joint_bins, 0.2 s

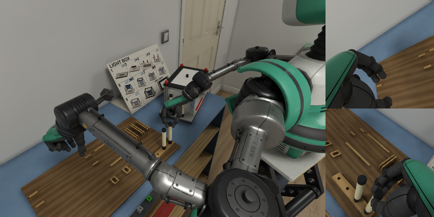R joints 79 -8 -94 90 54 -53 68, 297 308 1018, -24 24 -94, 71 71 0, 8, tips 15 36 123, 24 58 125, 6 61 124, -10 40 63, -21 39 57. L joints 100 129 -85 104 84 -65 6, 239 671 1131, 1 0 -100, -86 -51 -1, 32, tips 15 -23 125, 24 -70 125, 7 -71 125, -10 -40 66, -21 -39 59. Torso joints 354. Base. Camera -204 629 1554, 69 -39 -60, -50 -87 -1

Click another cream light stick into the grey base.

128 128 128 128 128 128 128 0 127 127 129 128 129 128 128 128 128 128 128 127 128 128 127 128 128 128 128 128 128 128 87 128 128 128 128 128 128 128 128 128 128 128 128 128 128 128 128 128 128 128
